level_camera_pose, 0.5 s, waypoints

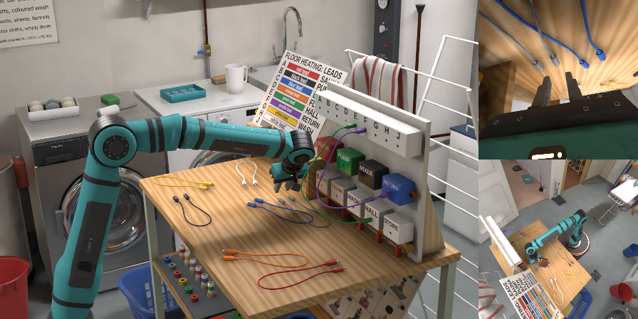R 103 873 1944, -21 82 53, -93 0 -37, 29. Camera 932, -2 37 93, 100 4 0
R526718736479582553407500463029

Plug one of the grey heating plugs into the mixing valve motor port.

R526729736475563573405500468029
